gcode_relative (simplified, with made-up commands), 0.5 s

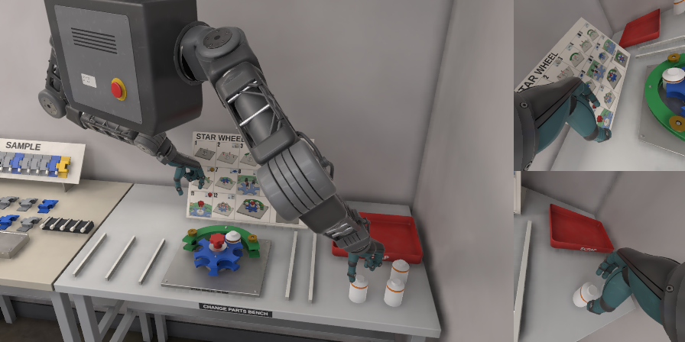R 250 -504 82, 0 0 -100, 98 -20 0, 57, tips 15 11 125, 23 83 125, 6 83 125, -10 40 66. L 219 81 141, 0 0 -100, -94 35 0, 34, tips 15 -13 125, 15 -81 126, 6 -44 74, -10 -40 66. Base. Camera -622 -822 860, 70 53 -48, 60 -80 0

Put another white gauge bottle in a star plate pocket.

T1 G91 G1 X-0.8 Y0.6 Z-15.5 A0.0 B0.0 C0.0 S54.8
T1 M100 (thumb) 0.0 2.1 0.0
T1 M100 (index) 0.0 -3.0 0.1
T1 M100 (middle) 0.0 -2.6 0.0
T2 G91 G1 X0.0 Y0.0 Z0.0 A0.0 B0.0 C0.0 S33.7
